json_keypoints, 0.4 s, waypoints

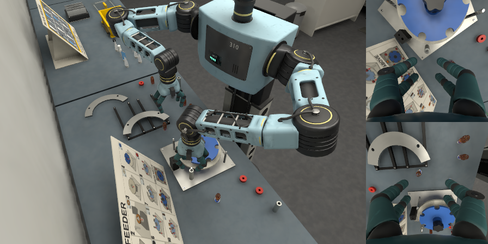R 283 -135 1002, 0 0 -100, -94 34 0, 69, tips 18 -43 131, 19 43 131, -19 43 131, -19 -43 131. L 417 124 999, 0 0 -100, -58 82 0, 37, tips 18 26 131, 19 -26 131, -19 -26 131, -19 25 131. Base. Camera 748 449 1753, -44 -48 -76, -72 69 -2
{"right": {"points": [282.3, -134.6, 1121.7, 324.7, -150.2, 1001.9, 240.5, -119.8, 1001.6], "thumb": [18.4, -43.1, 130.8], "index": [18.6, 42.5, 130.8], "middle": [-18.6, 43.1, 131.3], "ring": [-18.6, -43.3, 130.9]}, "left": {"points": [417.1, 123.9, 1119.3, 401.1, 146.6, 999.2, 433.8, 100.6, 999.4], "thumb": [18.3, 26.3, 130.9], "index": [18.6, -26.5, 130.9], "middle": [-18.6, -25.5, 130.7], "ring": [-18.6, 25.5, 131.2]}, "base": [0.0, 0.0, 0.000]}

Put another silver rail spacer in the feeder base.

{"right": {"points": [278.3, -133.4, 1122.9, 321.1, -149.1, 1003.2, 236.7, -118.6, 1002.7], "index": [18.6, 42.8, 130.8], "middle": [-18.6, 43.9, 131.0], "ring": [-18.6, -43.6, 131.2]}, "left": {"points": [413.0, 125.2, 1120.6, 397.5, 147.7, 1000.4, 430.1, 101.8, 1000.8], "index": [18.6, -26.2, 130.9], "middle": [-18.6, -25.7, 130.7], "ring": [-18.6, 25.2, 130.8]}, "base": [-48.9, 55.5, -0.146]}
